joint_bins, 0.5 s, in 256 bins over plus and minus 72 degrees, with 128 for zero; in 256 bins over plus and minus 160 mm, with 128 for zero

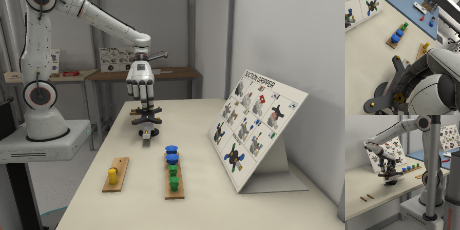R joints -24 3 117 -63 93 99, 484 44 960, 1 0 -100, 1 -100 0, 16, tips 21 48 176, 34 84 178, 9 86 178, -14 57 89, -30 56 80. Torso joints 455. Base. Camera 559 -977 1253, 3 95 -31, 100 -4 -2

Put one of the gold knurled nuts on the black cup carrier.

147 156 92 147 181 173 2 128 128 128 128 128 128 128 128 128 127 129 124 127 129 125 128 128 128 128
